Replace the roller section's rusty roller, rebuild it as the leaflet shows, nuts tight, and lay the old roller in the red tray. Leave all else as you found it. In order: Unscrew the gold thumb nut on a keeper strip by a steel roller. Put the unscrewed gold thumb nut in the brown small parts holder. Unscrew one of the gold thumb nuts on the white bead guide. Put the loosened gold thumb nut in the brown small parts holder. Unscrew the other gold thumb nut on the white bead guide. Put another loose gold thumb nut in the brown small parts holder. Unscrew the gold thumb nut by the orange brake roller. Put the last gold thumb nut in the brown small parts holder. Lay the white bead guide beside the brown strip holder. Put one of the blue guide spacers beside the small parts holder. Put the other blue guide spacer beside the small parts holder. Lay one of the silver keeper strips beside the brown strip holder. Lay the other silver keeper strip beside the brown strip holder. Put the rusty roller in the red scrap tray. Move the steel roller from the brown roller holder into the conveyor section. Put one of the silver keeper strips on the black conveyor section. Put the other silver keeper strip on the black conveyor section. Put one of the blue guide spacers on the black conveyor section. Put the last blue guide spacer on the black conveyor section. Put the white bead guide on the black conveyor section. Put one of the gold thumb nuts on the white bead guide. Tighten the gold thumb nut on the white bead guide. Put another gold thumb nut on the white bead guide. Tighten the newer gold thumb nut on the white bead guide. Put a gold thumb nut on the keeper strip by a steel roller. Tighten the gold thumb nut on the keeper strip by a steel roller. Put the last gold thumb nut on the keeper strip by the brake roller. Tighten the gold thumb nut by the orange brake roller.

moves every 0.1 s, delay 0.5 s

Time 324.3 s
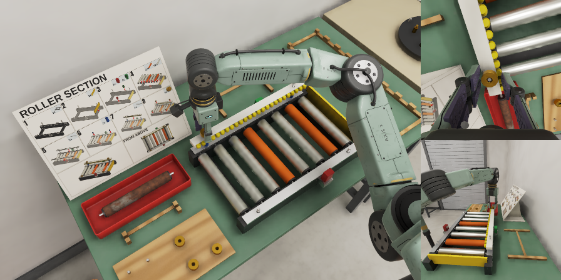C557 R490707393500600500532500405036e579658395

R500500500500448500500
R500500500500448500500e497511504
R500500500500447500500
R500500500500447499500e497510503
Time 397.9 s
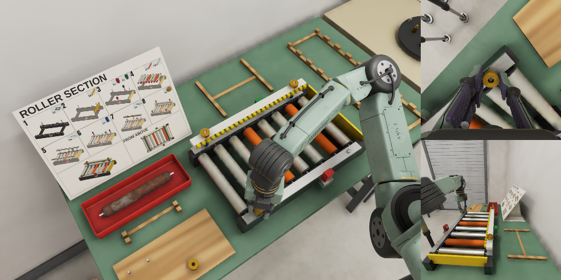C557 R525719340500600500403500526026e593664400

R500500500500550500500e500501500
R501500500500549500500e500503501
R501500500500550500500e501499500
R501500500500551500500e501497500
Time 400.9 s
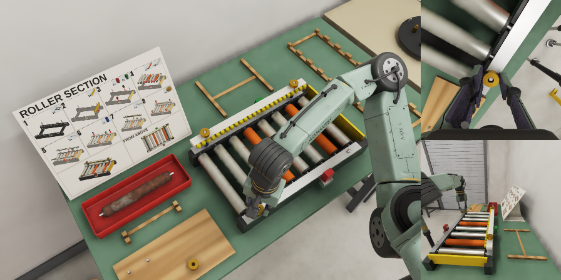C557 R525719341500600500590500456029e595660399

R500500500500468500500
R500500500500455500500
R500500500501448500500
R500500500501448500500e488523506
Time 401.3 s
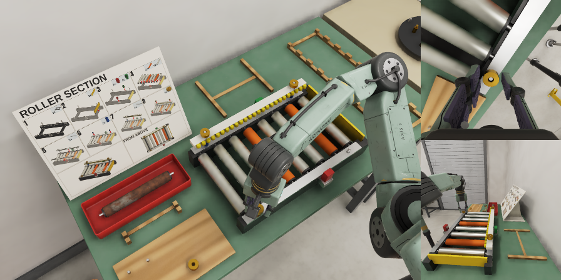C557 R525719341500600500590500457036e595660399

R500500499500447500500e495508502
R500501500500447499500e497505501
R500501500500447500500e499501500
R500500500500446500500e500499500
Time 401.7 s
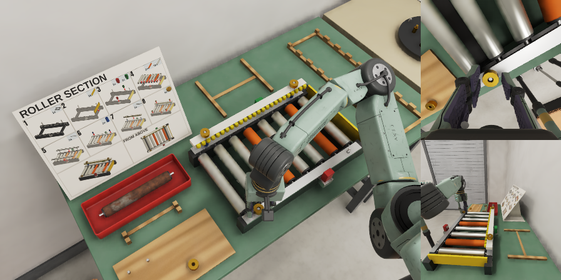C557 R526719341500600500599500511036e592668402

R500500500501447500500e500499499
R500500500500446500500e501497499
R500499500500446500500e500499500
R500500500500447500500e500498500
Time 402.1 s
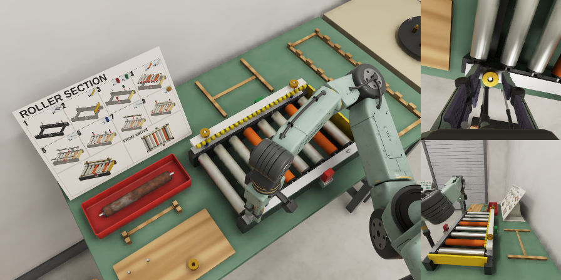C557 R526719341500600500560500580036e589674403

R500501500500447500500e498504500
R500500500500448500500e499501500
R500500500500447500500e500499499
R500499500500446500500e500499500
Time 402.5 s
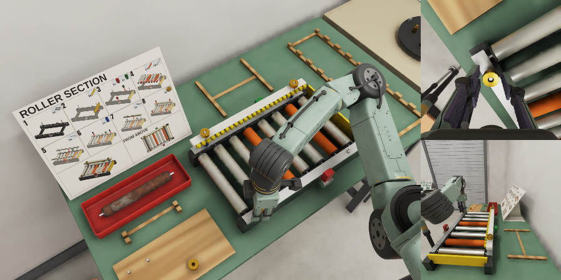C557 R525718341500600500483500599036e589673403

R500499500500446500500e501497499
R500500500500446500500e499500500
R500501500500446500500e500499499
R500500500500446500500e498503500
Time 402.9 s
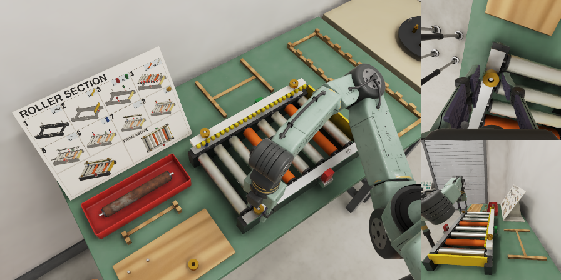C557 R525719341500600500417500556036e589674403

R500500500500447500500e500502500
R500500500500448500500e501499500
R500500501500447500500e500500500
R500500500500446500500e501497500
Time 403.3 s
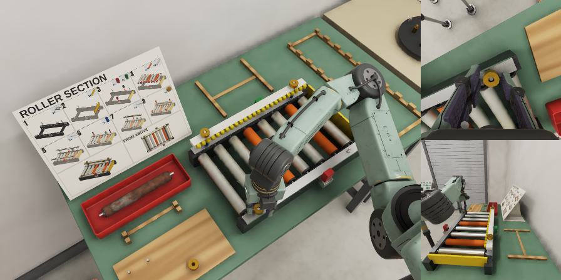C557 R526719340500600500403500477036e589674403

R500500500500446500500e499502500
R500500500500446500500e493515502
R500500500500453500500
R500500500500462500500e491518502
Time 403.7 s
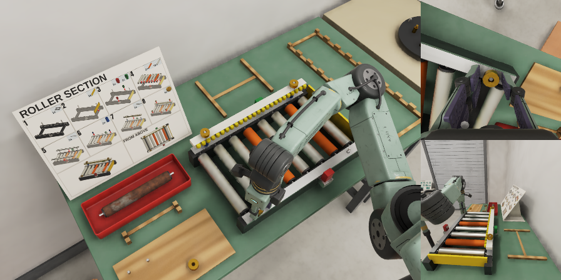C557 R526719341500600500450500413036e589674403

R500500500500475500500
R500500500500490500500
hold
hold
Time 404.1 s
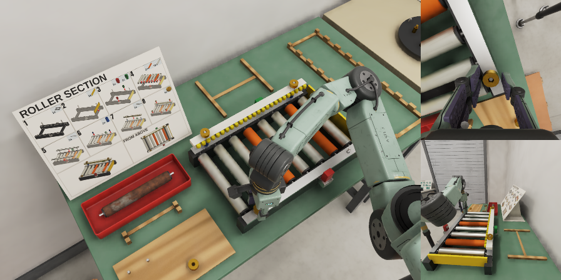C557 R525719341500600500528500404036e587677403

R500500500500500500480
hold
hold
hold
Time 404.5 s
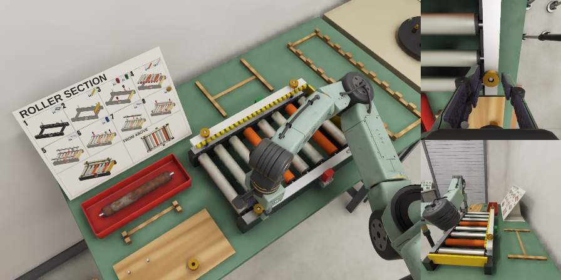C557 R526719341500600500556500417036e585682404

hold
hold
hold
hold
hold
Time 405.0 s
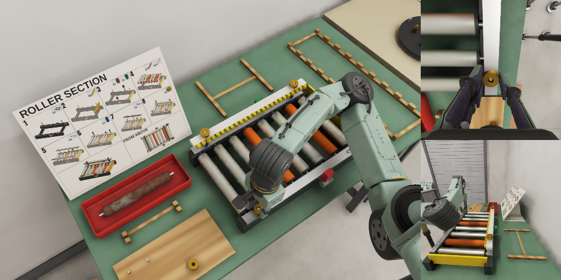C557 R526719341500600500556500417027e585682404

hold
hold
R500500500500511500500
R500500500500525500500e505487499
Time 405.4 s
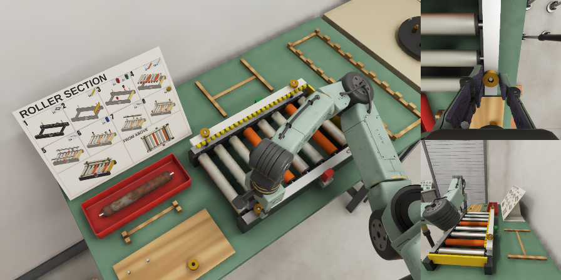C557 R526719341500600500556500417026e585682404

R500500500500537500500
R500500500500545500500e510476496
R500500500500550500500
R500500500500550500500e511474494
R500500500500550500500
R500500501500550500500
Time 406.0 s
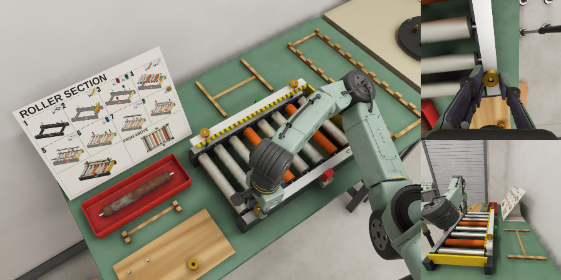C557 R526719341500600500540500408026e586680404

R500500501500549500500e504489496
R500500501500551500500e503492497
R500500501500550500500e501497498
R500500501500549500500e499503500
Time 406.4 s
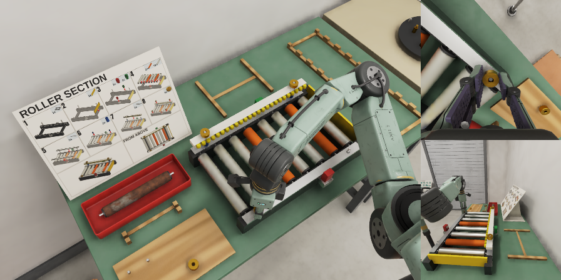C557 R526719340500600500470500405026e591670402

R500500501500550500500e500500500
R500500501500550500500e499502501
R501500501501551500500e499501500
R501500501501550500500e499501500
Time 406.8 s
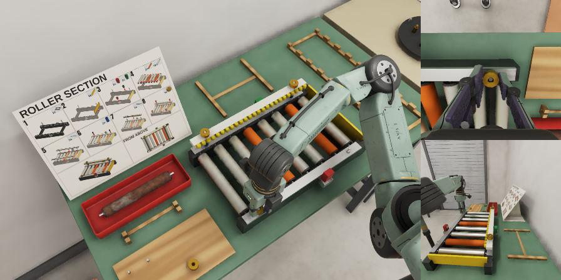C557 R525719340500600500412500453026e593663400

R501500501500550500500e499503500
R501500501500549500500e501499499
R501500500500550500500e501498499
R501500500500550500500e501496499
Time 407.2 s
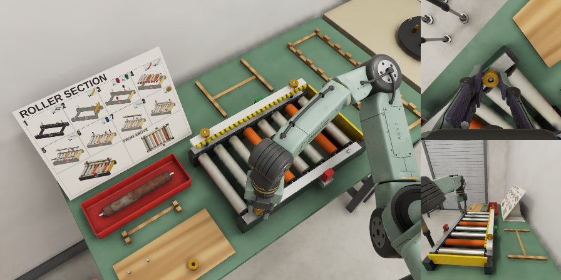C557 R525719340500600500401500517026e593664400

R501500500500551500500e499501500
R501500500500551500500e500501500
R501500500500550500500e499501500
R501500500500550500500e499503501
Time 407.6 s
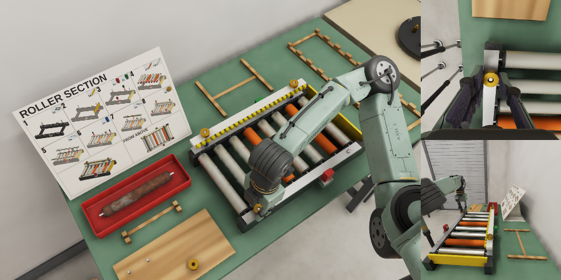C557 R525719340500600500448500586026e593664400

R501500500500550500500e500500500
R501500500500550500500e499502500
R501500500500551500500e501497499
R501500500500551500500e500499499
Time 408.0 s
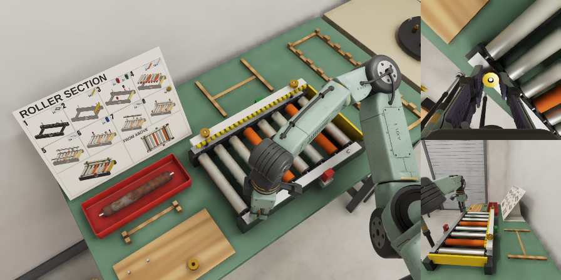C557 R525719341500600500522500598026e593663400

R500500500500550500500
R500500500500548500500e503493497
R500500500500540500500e500501500
R500500500500530500500
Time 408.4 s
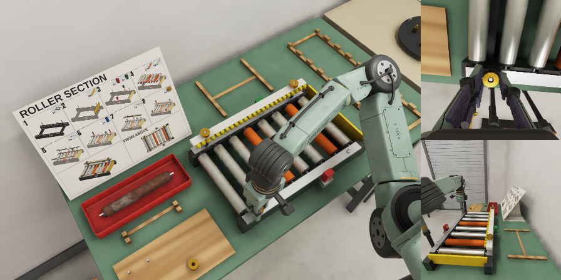C557 R525719341500600500583500556026e593664400

R500500500500516500500
hold
R500500500500501500500
hold
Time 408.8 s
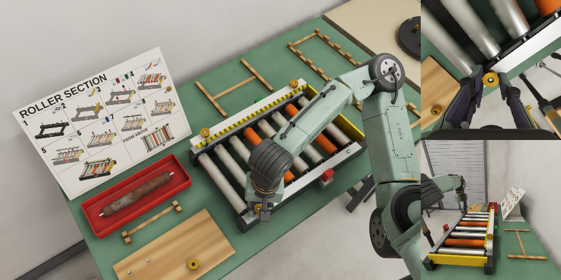C557 R525719341500600500599500484026e594661399

R500500500500500500515
R500500500500500500510
hold
hold
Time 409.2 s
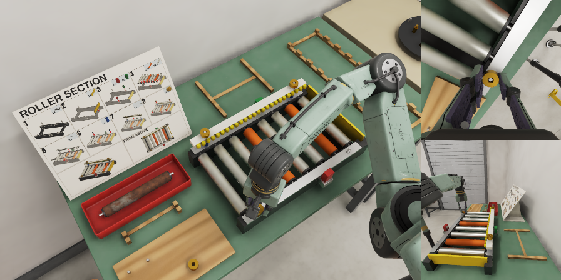C557 R526719341500600500590500456026e594660399

R500500500500498500500
R500500500500487500500
R500500500500474500500
R500500500500461500500
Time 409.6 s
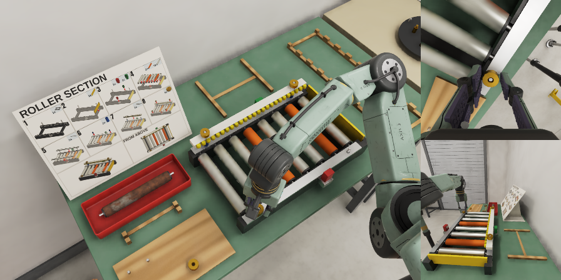C557 R526719341500600500590500456035e594660399

R500500500500452500500
R500501500500448500500
R499500500500446500500e492514504
R500500500500447499500e497503501
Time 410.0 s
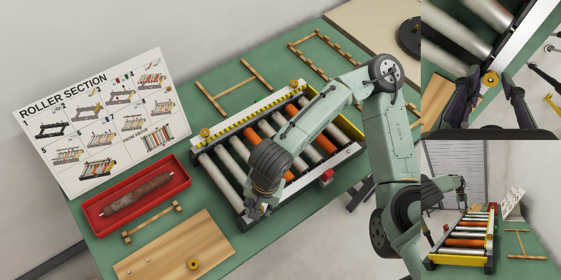C557 R526719341500600500595500469036e594662399

R501500500501447500500e500496499
R500500500500447500500e500499499
R500500500500447500500e500498499
R500500500500447500500e498503500
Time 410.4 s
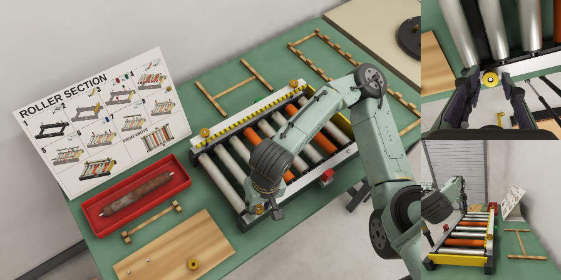C557 R525719341500600500591500540036e589673403

R500500500500447500500e499502500
R500500500500446500500e500498499
R500500500500447500500e499500500
R500500500500446500500e501497499
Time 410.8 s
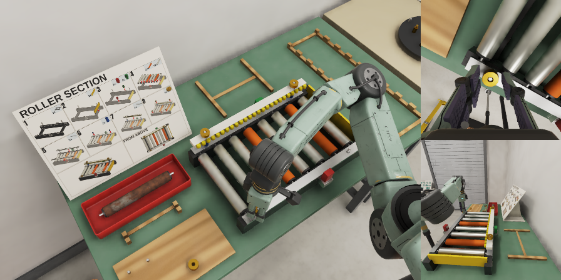C557 R526719341500600500533500594036e589673403

R500501500500446500500e498503500
R500500500500446500500e499501500
R500500500500446500500e499500500
R500500500500447500500e500499499
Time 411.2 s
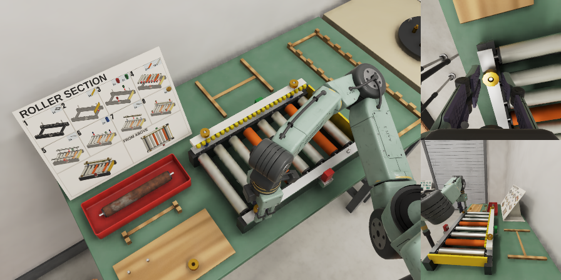C557 R526719341500600500455500589036e589674403

R500500500500447500500e501497499
R500500500500446500500e500500500
R500500500500447500500e501497499
R500500500500447500500e499503500
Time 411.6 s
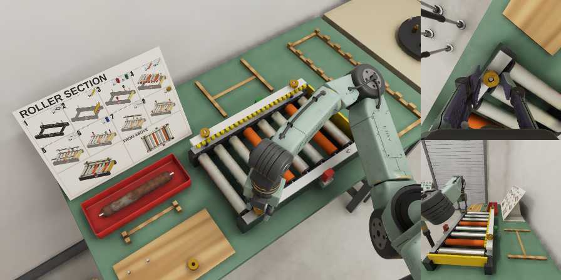C557 R525719341500600500404500527036e589674403

R500499500500447500500e500502500
R500500500500447500500e499501500
R500500500500447500500e500499500
R500500500500446500500e496508502
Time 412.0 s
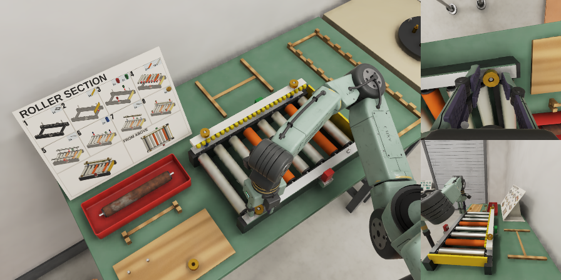C557 R526719340500600500415500448036e589674403

R500500500500447500500
R500500500500457500500e491520502
R500501500500468500500
R500500500500483500500
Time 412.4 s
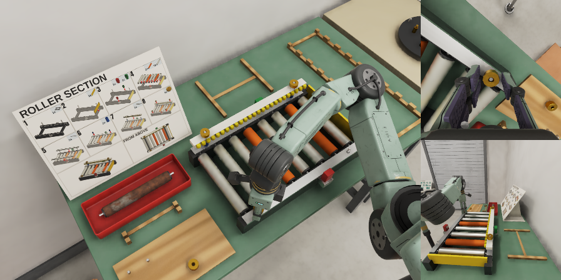C557 R526719341500600500478500402036e588674403

R500500500500495500500
R500500500
R500500500500500500480
hold
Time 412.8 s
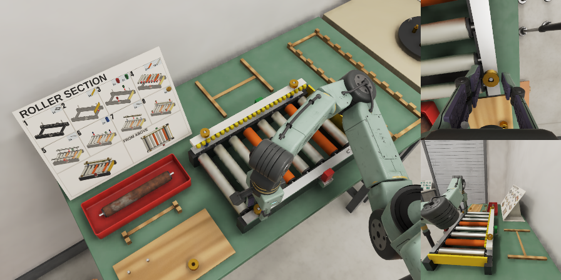C557 R526719341500600500548500412036e586681404

hold
hold
hold
hold
